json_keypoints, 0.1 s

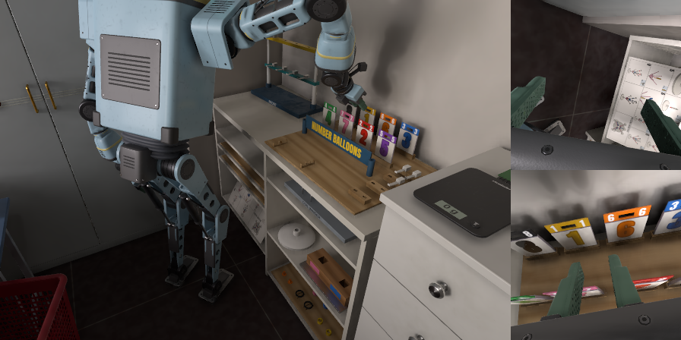R 318 -618 951, 60 -37 -71, -52 -86 0, 30. L 132 298 441, 55 -22 -80, 66 -48 58, 110. Base. Camera -882 -819 1435, 74 39 -55, 45 -89 -3
{"right": {"points": [245.2, -574.4, 1035.8, 330.7, -597.0, 950.9, 304.8, -639.7, 950.9]}, "left": {"points": [65.5, 324.4, 537.6, 174.5, 266.6, 479.1, 89.1, 328.6, 403.2]}, "base": [0.0, 0.0, 0.000]}

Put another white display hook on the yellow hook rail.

{"right": {"points": [204.0, -606.4, 1022.8, 289.5, -629.1, 937.9, 263.6, -671.7, 937.9]}, "left": {"points": [65.4, 324.6, 537.4, 174.3, 266.8, 478.9, 88.9, 328.8, 403.0]}, "base": [0.0, -0.1, 0.000]}
